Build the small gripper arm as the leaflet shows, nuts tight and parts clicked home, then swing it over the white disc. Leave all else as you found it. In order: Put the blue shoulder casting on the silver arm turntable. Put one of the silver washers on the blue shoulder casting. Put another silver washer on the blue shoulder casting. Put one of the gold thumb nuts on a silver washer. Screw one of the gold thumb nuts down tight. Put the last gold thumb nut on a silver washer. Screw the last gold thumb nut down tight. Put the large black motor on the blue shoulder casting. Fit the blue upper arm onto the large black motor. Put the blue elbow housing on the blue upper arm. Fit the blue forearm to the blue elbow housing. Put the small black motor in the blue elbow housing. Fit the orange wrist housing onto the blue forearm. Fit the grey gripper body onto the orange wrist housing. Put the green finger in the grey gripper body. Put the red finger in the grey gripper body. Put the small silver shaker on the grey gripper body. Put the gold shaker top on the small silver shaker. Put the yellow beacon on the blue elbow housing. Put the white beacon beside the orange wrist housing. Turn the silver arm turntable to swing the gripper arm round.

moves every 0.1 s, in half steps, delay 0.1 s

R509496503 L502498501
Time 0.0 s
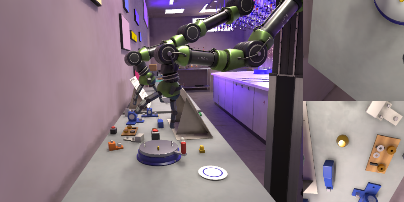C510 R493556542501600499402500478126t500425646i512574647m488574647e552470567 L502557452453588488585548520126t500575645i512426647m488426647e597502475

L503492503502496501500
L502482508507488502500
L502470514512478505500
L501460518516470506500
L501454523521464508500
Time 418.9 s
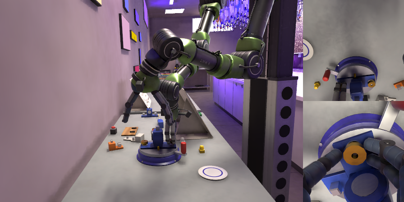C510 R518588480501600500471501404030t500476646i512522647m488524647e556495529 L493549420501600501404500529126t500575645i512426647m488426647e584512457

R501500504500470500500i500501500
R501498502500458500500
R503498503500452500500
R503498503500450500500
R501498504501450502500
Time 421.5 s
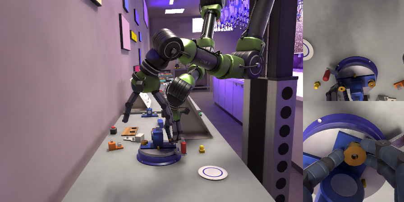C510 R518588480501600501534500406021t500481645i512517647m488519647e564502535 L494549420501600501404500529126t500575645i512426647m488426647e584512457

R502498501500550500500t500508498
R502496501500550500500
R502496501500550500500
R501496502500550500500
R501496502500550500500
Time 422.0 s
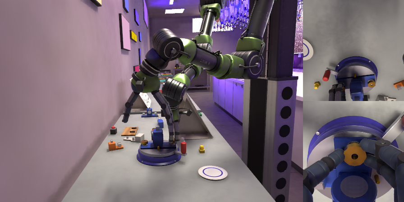C510 R519588480501600500500500400020t500481645i512516647m488519647e559498531 L493549420501600501404500529126t500575645i512426647m488426647e584512457

R501498502500550500500
R501498502500548500500
R501498502500534500500t500509497i500494498
Rt500510496i500493497m500491497
Rt500512496i500492497m500490497
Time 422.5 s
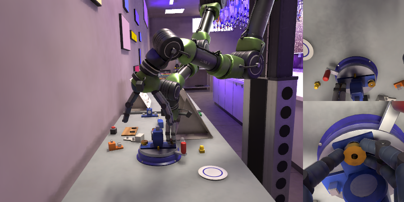C510 R519588480501600500472501404020t500481645i512516646m488519647e555495529 L494549420501600501404500529126t500575645i512426647m488426647e584512457

hold
Rt500511496
R501496504498500501500
hold
hold
hold
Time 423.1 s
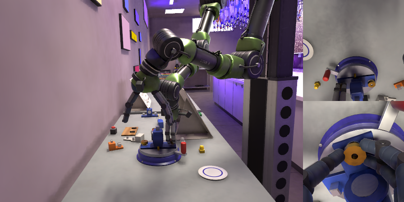C510 R519588480501600500471500404020t500481645i512516646m488519647e556495529 L494549420501600501404500529126t500575645i512426647m488426647e584512457

Rt500510497i500493498m500491498
Rt500505499i500496499m500495499
Rt500500499i500499500m500499500
Rt500499500i500501500m500501500
Rt500497500i500503500m500503500
Rt500497500i500504500m500504500
Rt500497500
Ri500503500
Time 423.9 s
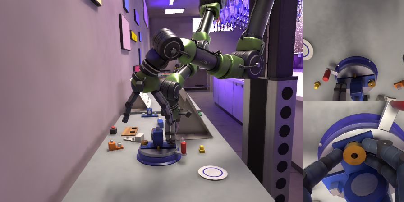C510 R518587480501600500471500404026t500478645i512519647m488522647e556495529 L493549420501600501404500529126t500575645i512426647m488426647e584512457

Ri500503500
Rm500500499
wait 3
R501498502500492500500
R501500504500476500500
R501498502500462500500
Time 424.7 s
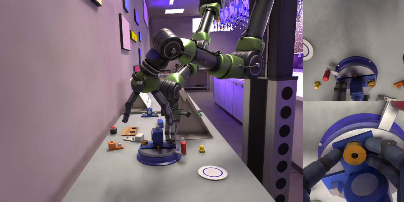C510 R518588480501600500472500404031t500476645i512523647m488523646e556495529 L493549420501600501404500529126t500575645i512426647m488426647e584512457

R501498504500454500500
R501498502500452500500
R503498503500450500500
R503498503500450500500
R503498503501450502500
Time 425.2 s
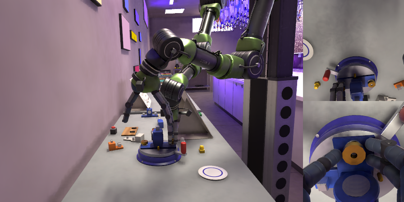C510 R518588480502600500501500400031t500476645i512523647m488523646e559498531 L494549420501600501404500529126t500575645i512426647m488426647e584512457

R503500503501450502500
R501498504501450502500
R501498504500450500500
R501498502500450500500
R501498502500458500500
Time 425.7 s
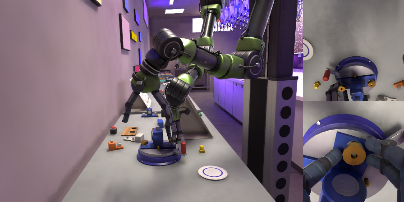C510 R518587480501600501536500407031t500476645i512523647m488523646e564502535 L494549420501600501404500529126t500575645i512426647m488426647e584512457

R501498502
hold
hold
hold
hold
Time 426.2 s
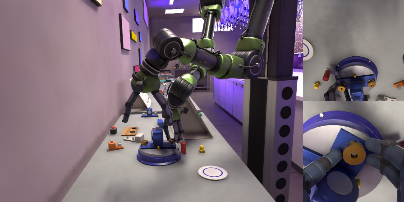C510 R518587480501600501553501415031t500476645i512523647m488523646e566504537 L493549420501600501404500529126t500575645i512426647m488426647e584511457

Rt500505500i500494500m500495500
hold
Rt500505500i500494500
Rt500499500i500494500m500495500
Rt500501500i500499500m500499500
Rt500505498i500496498m500497499
Rt500510497i500494497m500494498
Rt500513496i500492497m500492497
R501498504498508501500t500511496
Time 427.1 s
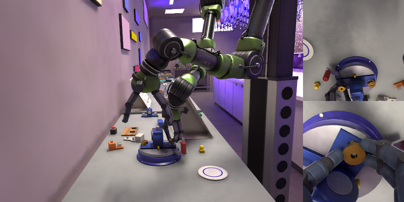C510 R518588480501600501553501415021t500480645i512517647m488519647e566504538 L494549420501600501404500529126t500575645i512426647m488426647e584512457

R503498503498524501500t500511496i500492497m500492497
R502498501500538500500
R502498501500546500500
R504498501500548500500
R502498501500550500500
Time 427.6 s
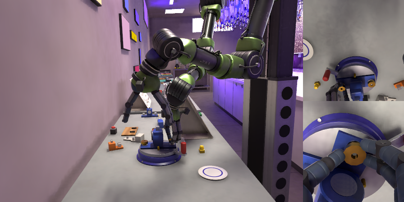C510 R518588480501600501534500406020t500481645i512517646m488519646e563502534 L493549420501600501404500529126t500575645i512426647m488426647e584512457

R502498501500550500500
R502496501500550500500
R502496501500550500500
R502496501500550500500
R503498503500550500500
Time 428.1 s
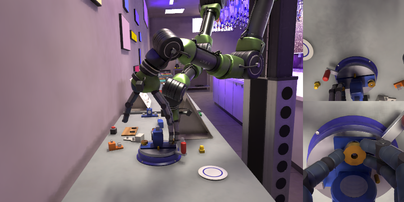C510 R518588480501600500503500400020t500481645i512517646m488518646e560498531 L493549420501600501404500529126t500575645i512426647m488426647e584512457

R503498503500550500500
R503498503500542500500
hold
hold
hold
